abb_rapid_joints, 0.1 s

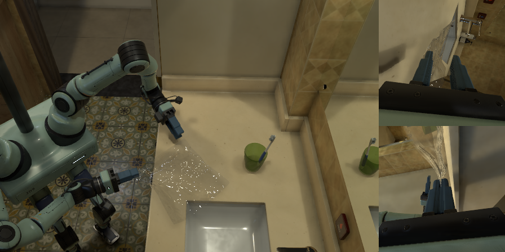R joints 20 81 39 126 129 47 33, 252 205 808, 34 94 0, 0 0 -100, 2. L joints 23 29 -53 133 105 92 101, 251 427 855, 93 -16 -33, 32 -6 94, 34. Torso joints 280. Camera 918 -158 1961, -46 45 -77, 69 73 1
T_ROB_R: MoveAbsJ [19.6,81.3,38.9,125.9,128.7,47.5,32.8], vmax, fine, tool0;
T_ROB_R: g_MoveTo 1.9;
T_ROB_L: MoveAbsJ [22.9,28.7,-53.4,132.7,104.9,91.9,101.4], vmax, fine, tool0;
T_ROB_L: g_MoveTo 33.8;
Set_torso [280.2];

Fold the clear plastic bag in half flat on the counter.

T_ROB_R: g_MoveTo 0.0;
T_ROB_L: MoveAbsJ [14.1,18.3,-60.4,134.5,98.0,77.8,106.8], vmax, fine, tool0;
T_ROB_L: g_MoveTo 38.9;
